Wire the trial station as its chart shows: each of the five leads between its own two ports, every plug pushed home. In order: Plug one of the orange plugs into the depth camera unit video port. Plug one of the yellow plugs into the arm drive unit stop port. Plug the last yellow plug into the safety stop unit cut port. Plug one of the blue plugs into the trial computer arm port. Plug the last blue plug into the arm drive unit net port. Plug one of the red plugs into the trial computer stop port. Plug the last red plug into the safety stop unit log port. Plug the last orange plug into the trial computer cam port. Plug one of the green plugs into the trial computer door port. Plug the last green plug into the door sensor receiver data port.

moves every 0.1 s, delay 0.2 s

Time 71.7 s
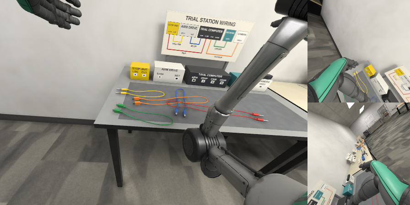C535 R592495333534520592594501465096t515488623i521606624m504606625r487607622l472604602e547571304 L476495321552533579585476454096t515512623i521394624m504394625r487393622l472396602e403514249 E478521

hold
R500497499e496497499 L500497499
R501491498e490491495 L501491498e501491497
R501484497501500500500e486484491 L501483497501500500500e502483493
R501478496e486479488 L501477496e502478491
R501475497e486475488 L501474497e503476491
R500474499e488473488 L501473499e503475492
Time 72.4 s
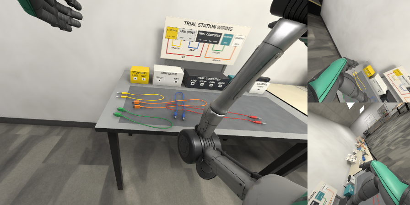C534 R591495335534519592594501465096t515488623i521606624m504606625r487607622l472604602e542572305 L476495322552533579586477454096t515512623i521394624m504394625r487393622l472396602e403515249 E478521

R500478500500500500500e492477487 L500478500500500500500e503477492
R500480501e494479487 L500481500e502478491
R500481501e494480488 L500481500e502479492
R500481500e495481488 L499481500e502480493
R500480500e495478489 L499480500e502479493
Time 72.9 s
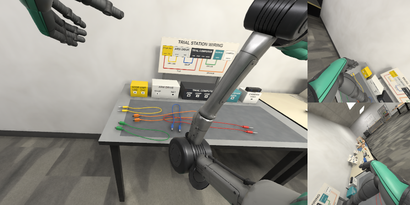C531 R588498342533519592594501466096t515488623i521606624m504606625r487607622l472604602e533574306 L473497328551533579586477454096t515512623i521394624m504394625r487393622l472396602e401517251 E478521

R500479500e495478489 L499480501e502478493
R499481501e495479489 L500481501e502479494
R499482501e495480489 L500482500e502481494
R500482501e495480490 L500482500e502481495
R500482501e494479490 L499482501e502481495
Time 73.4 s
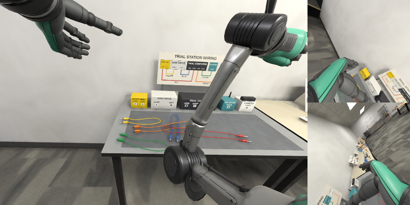C528 R585500348533519592594501466096t515488623i521606624m504606625r487607622l472604602e528576306 L470500334551533580586477454096t515512623i521394624m504394625r487393622l472396602e400519253 E478521

R499482501e493479490 L499482501499500500500e502481496
R499484501499500500500e493481489 L499485501e502483496
R499490501e493485487 L500491501e501486496
Re492493490 L499497502
R500500501
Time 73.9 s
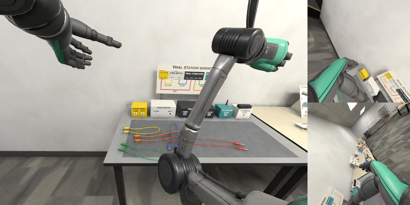C525 R583503354533520592594501466096t515488623i521606624m504606625r487607622l472604602e523577305 L468503340551533579586477455096t515512623i521394624m504394625r487393622l472396602e399522255 E478521

hold
hold
L501498499
hold
Rr500499500
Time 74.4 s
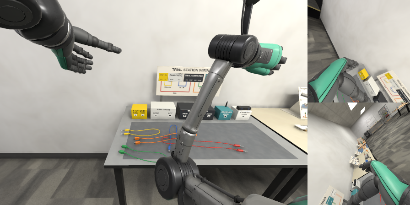C525 R582505355533520592594501466096t515488623i521606624m504606625r487607622l472604602e521577303 L467505341551534579586476455096t515512623i521394624m504394625r487393622l472396602e399522254 E478521

Ri501500500m501500500r500480501l501492504
Ri502500500m502500500r501448487l503463506
Ri502500500r502438457l507439486
Rr502459447l506447460
Rr502486461l505474456
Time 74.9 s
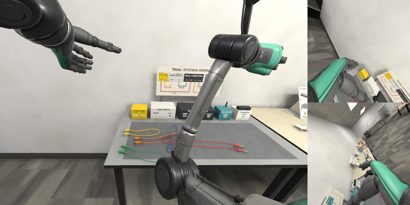C525 R582505355533520592594501466096t515488623i522605624m505606625r488567616l474579609e521577303 L467505341551533579586476455096t515512623i521394624m504394625r487393622l472396602e399522254 E478521

Rr501499488l501496474
Rr500500498
Rt500506501i498497500m498492500r500500498l500500496
Rt499514502i498493502m498484501l500500497
Rt498528503i499492502m498484501
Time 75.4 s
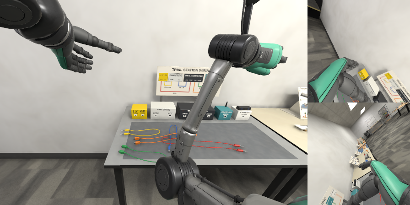C525 R582505355533520592594501466096t515488623i523605624m506606625r490540569l479539563e521577303 L467505341551533579586477455096t515512623i521394624m504394625r487393622l472396602e399522254 E478521

Rt498534502i500491502m500485500
Rt500534498i500495500
Rt503531495i500496500
Rt504524495i500496500
Ri500494500
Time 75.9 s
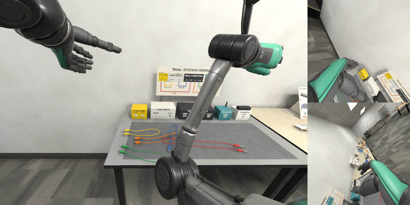C525 R582505355533520592594501466044t514530625i522594626m504584626r490540567l479539561e521577303 L467505341551533579586477455096t515512623i521394624m504394625r487393622l472396602e399522254 E478521

hold
Ri500495499
Ri500496499
Ri500496499
hold
L498501499499500500500
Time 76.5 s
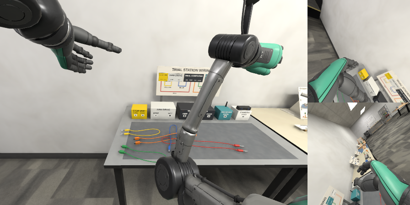C525 R582505355533520592594501466020t517549621i521584625m504584626r490540567l479539561e521577303 L467505341551533579586477455096t515512623i521394624m504394625r487393622l472396602e399522254 E478521

L490508493497500502500
L479516485494501504500
L467524478490502505500
L459530473487502506500
L457533471487502507500
L457533472487503507500
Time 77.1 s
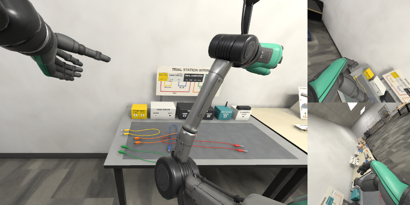C525 R582505355533520592594501466019t517549621i521583625m504584626r490540567l479539561e520577303 L459512335550543576587477456096t515512623i521394624m504394625r487393622l472396602e393525248 E478521

L458533472487503507500
L458533472487502506500
L458533472487502506500
L458533472488502506500
L458533472488502506500
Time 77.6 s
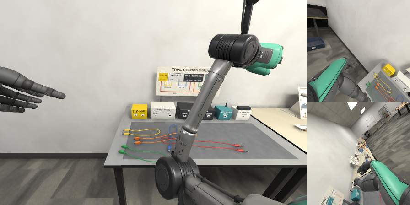C525 R582505355533520592594501466019t517549621i521583625m504584626r490540567l479539561e521577303 L435531319546564561588477458096t515512623i521394624m504394625r487393622l472396602e381533225 E478521

L458533472488502506500
L458533473488502506500
L458533473487501507500
L458533473487501506500
L458533473488501506500
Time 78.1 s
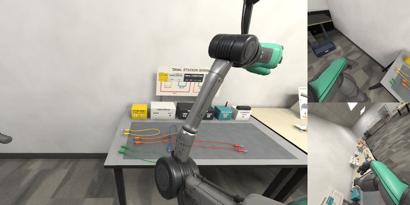C525 R582505355533520592594501466019t517549621i521583625m504584626r490540567l479539561e521577303 L412550304540581544589478459096t515512623i521394624m504394625r487393622l472396602e379538202 E478521

L460532473490501505500
L462530474491501504500
L464529476493501504500
L467527478494501503500
L471523481495501503500
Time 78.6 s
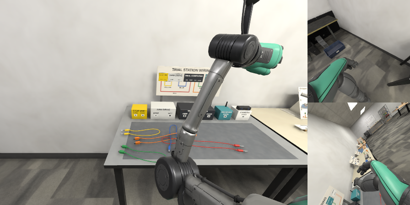C525 R582505355533520592594501466019t517549621i521583625m504584626r490540567l479539561e521577303 L390568289533591525590478462096t515512623i521394624m504394625r487393622l472396602e382539185 E478521

L475519484496500502500
L483513488497500501500
L491508493498500501500
L496503497
hold
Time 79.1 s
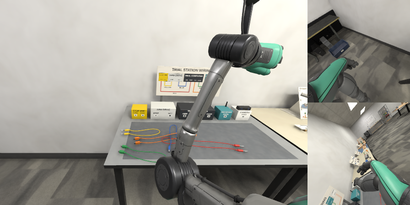C525 R582505355533520592594501466019t517549621i521583625m504584626r490540567l479539561e521577303 L375579279529594517590479462096t515512623i521394624m504394625r487393622l472396602e386537176 E478521

hold
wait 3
L501499501
hold
hold
hold
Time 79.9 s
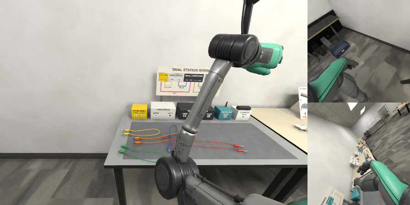C525 R582505355533520592594501466019t517549621i521583625m504584626r490540567l479539561e521577303 L374580279529594516590479462096t515512623i521394624m504394625r487393622l472396602e386537175 E478521

R500499499
R501497498500501498500
R502494497501504495500
R503490495502507491500
R502486493503509488500
R500481491504511484500
R496476489505512479500
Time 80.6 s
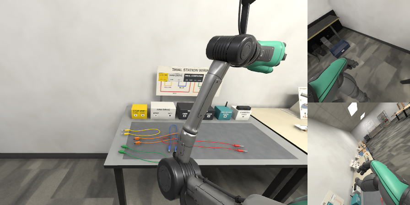C525 R583502353539516591592494461019t517549621i521583625m504584626r490540567l479539561e523579304 L374580279529594516590479462096t515512623i521394624m504394625r487393622l472396602e386537176 E478521

R489472488505513475500
R479470488506513470500e531518496
R466470490506513465500e535520494 Le500503500
R450473494506512459500e541520492
R433481499505509454500e546519490
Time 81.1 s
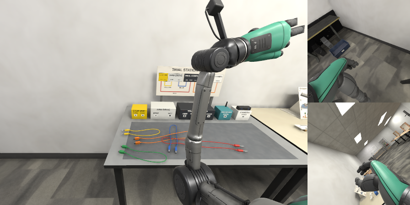C525 R579488347560487579572464440019t517549621i521583625m504583626r490540567l479539561e536587303 L374580279529594516590479462096t515512623i521394624m504394625r487393622l472396602e386537176 E478521

R416495505503506450500e550516487
R401516511500504446500e554513485
R391543516497502441500e558509482
R384577521492498437500e560504480
R380612522486490434500e555497481
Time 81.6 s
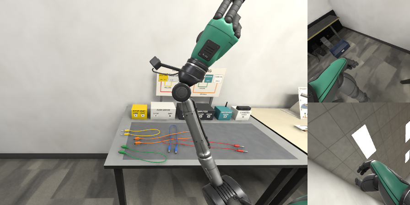C525 R540481347537437568512430429019t517549621i521583625m504583626r490540567l479539561e559596297 L374581279529594516590479462096t515512623i521394624m504394625r487393622l472396602e386538176 E478521

R390627516479480441500e539493488
R410613506471474457500e517493499
R427587498466473472500e500495507
R436567491464475481500e489496512
R443557487462479485500e484495514
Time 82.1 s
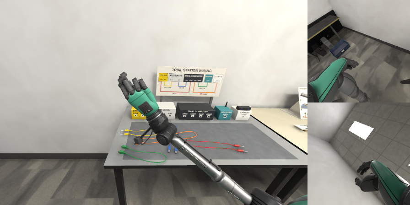C525 R478535355455462581453433443019t517549621i521583625m504583626r490540567l479539561e580596290 L374580279529594516590479462096t515512623i521394624m504394625r487393622l472396602e385538176 E478521

R449553484461483486500e482495515
R454551481462488487500e481494515
R460550480463492487500
R466546482464497488500e480492514
R472544482465501488500e480492513
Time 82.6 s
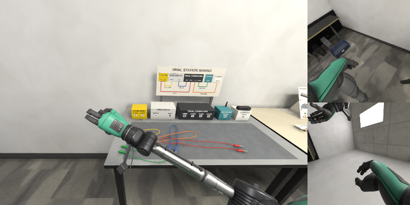C525 R447570348427531561447419477019t517549621i521583625m504583626r490540567l479539561e571595296 L374580279529594516590479462096t515512623i521394624m504394625r487393622l472396602e386538176 E478521

R478540485468505489500e481491512
R482537488471509490500e481491512
R486533491475512491500e482491511
R491529494478514493500e483491510
R494524497481516495500e484491509
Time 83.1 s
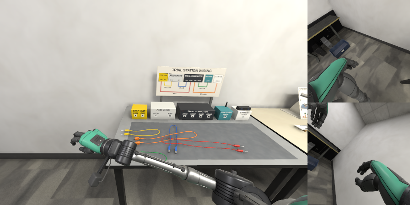C525 R433596338439574530432432528019t517549621i521583625m504583626r490540567l479539561e561591302 L374580279529594516590479462096t515512623i521394624m504394625r487393622l472396602e386538176 E478521

R497521499485517496500e485491508
R498517501488517497500e486491507
R500514503490517499500e487491506
R501511504492517500500e488492505
R502508505495515501500e489493504
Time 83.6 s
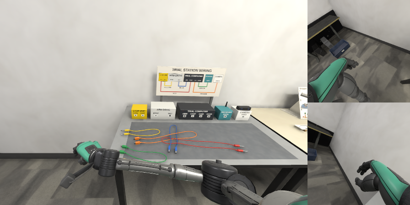C525 R430610337454587519440454566019t517549621i521583625m504583626r490540567l479539561e553586306 L374580279529594516590479462096t515512623i521394624m504394625r487393622l472396602e386538176 E478521

R502505505496514501500e491494504
R502503505497512502500e492494504
R502502504499510502500e494495503
R502501504499508502500e495496502
R502501503500506501500e496497501
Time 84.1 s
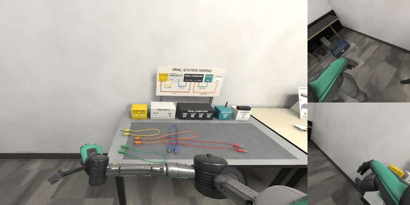C525 R431614339457588521462461584019t517549621i521583625m504583626r490540567l479539561e548583309 L374580279529594516590479462096t515512623i521394624m504394625r487393622l472396602e386538176 E478521

R501500501500503501500
hold
R500500500500501500500
hold
hold
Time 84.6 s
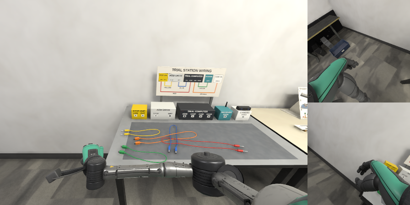C525 R432615341457587525471461587019t517549621i521583625m504583626r490540567l479539561e546582309 L374581279529594516590479462096t515512623i521394624m504394625r487393622l472396602e386538176 E478521

R500501500
R500510500
R501517500
R501513500
R500505500
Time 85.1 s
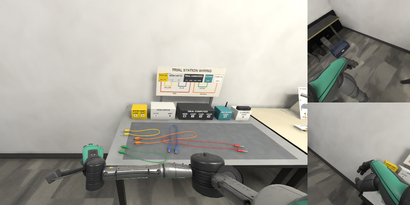C525 R432617341457587525471461587019t517549621i521583625m504583626r490540567l479539561e546583309 L374581279529594516590479462096t515512623i521394624m504394625r487393622l472396602e386538176 E478521

hold
hold
E502502
E515519
E539548
E563579
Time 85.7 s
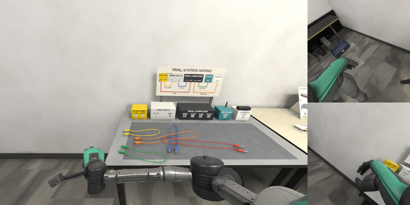C525 R432620341458587525471461587019t517549621i521583625m504583626r490540567l479539561e546584308 L374580279529594516590479462096t515512623i521394624m504394625r487393622l472396602e386538176 E478521

E577595
E572589
E550562
hold
hold
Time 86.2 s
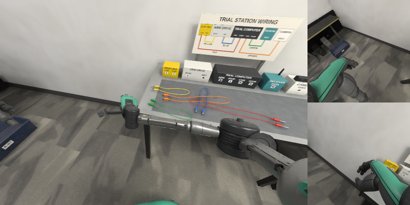C546 R468613360467587536498461592019t517549621i521583625m504583626r490540567l479539561e567577295 L394573318532594507575479437096t515512623i521394624m504394625r487393622l472396602e375531216 E495542

hold
hold
hold
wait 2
B503496499
B508487497
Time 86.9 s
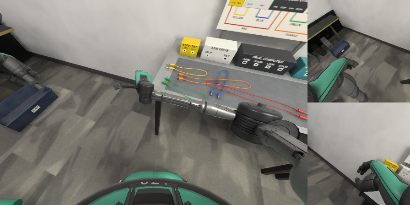C553 R480611364470587539507461592019t517549621i521583625m504583626r490540567l479539561e572575290 L403571329533594504569479431096t515512623i521394624m504394625r487393622l472396602e374529229 E500549

B515477494
B521468492
L505499503 B527459490
B531452488
B533449487
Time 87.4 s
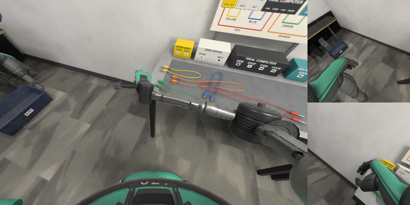C553 R480611364471587540507461592019t517549621i521583625m504583626r490540567l479539561e570575289 L403572329533594504569479431096t515512623i521394624m504394625r487393622l472396602e372529227 E500549

B534447487
B534447487
B533449487
B530453488
B526460490
